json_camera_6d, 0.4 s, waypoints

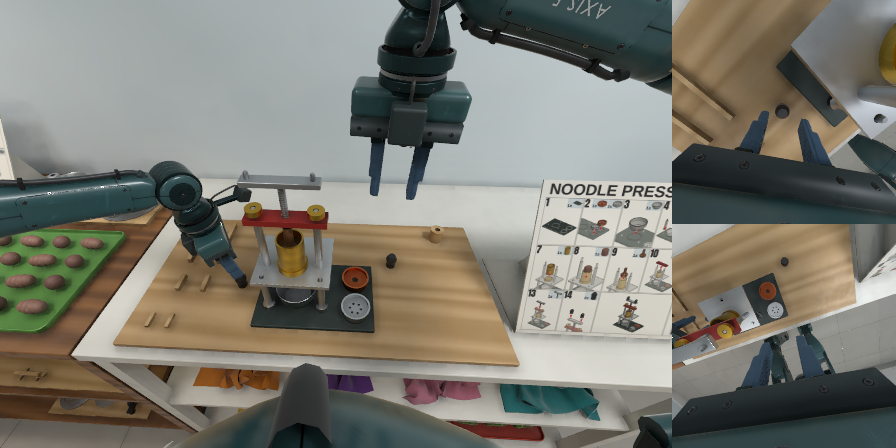R 73 -48 354, 0 73 68, 98 12 -13, 35. L -212 82 572, 15 67 73, 48 59 -65, 42. Base. Camera 538, 0 -73 -68
{"right": {"position": [0.073, -0.048, 0.354], "rotation": [0.175, -0.668, 0.724, 0.985, 0.120, -0.127], "gripper": 0.035}, "left": {"position": [-0.212, 0.082, 0.572], "rotation": [0.864, -0.445, 0.233, 0.480, 0.593, -0.646], "gripper": 0.042}, "base": [0.000, 0.000, 0.000]}

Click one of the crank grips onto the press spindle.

{"right": {"position": [0.095, -0.021, 0.370], "rotation": [-0.045, -0.672, 0.740, 0.999, -0.035, 0.029], "gripper": 0.035}, "left": {"position": [-0.209, 0.086, 0.580], "rotation": [0.877, -0.434, 0.206, 0.454, 0.606, -0.653], "gripper": 0.042}, "base": [0.000, 0.000, 0.000]}
